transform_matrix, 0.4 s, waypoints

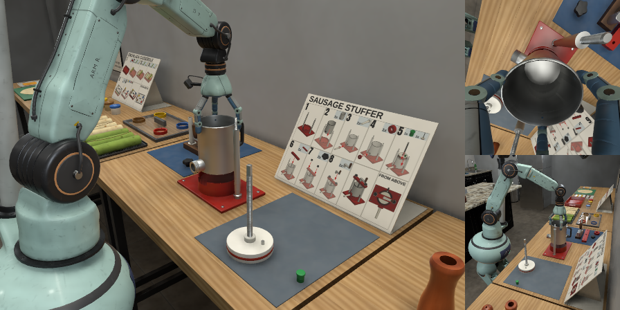R 456 144 219, -1 0 -100, 100 -1 -1, 113, tips 0 -67 147, 57 32 147, -54 31 147. Base. Camera -153 -703 566, 57 72 -40, 78 -62 -3
matrix: 0.014 1.000 -0.007 0.456 1.000 -0.014 -0.001 0.144 -0.001 -0.007 -1.000 0.219; gripper: 0.113; thumb: 0.000 -0.067 0.147; index: 0.057 0.032 0.147; middle: -0.054 0.031 0.147
base: 0.000 0.000 0.000

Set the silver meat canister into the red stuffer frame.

matrix: 0.007 1.000 -0.006 0.456 1.000 -0.007 -0.001 0.143 -0.001 -0.006 -1.000 0.210; gripper: 0.098; thumb: 0.000 -0.035 0.147; index: 0.013 0.004 0.139; middle: -0.012 0.008 0.139
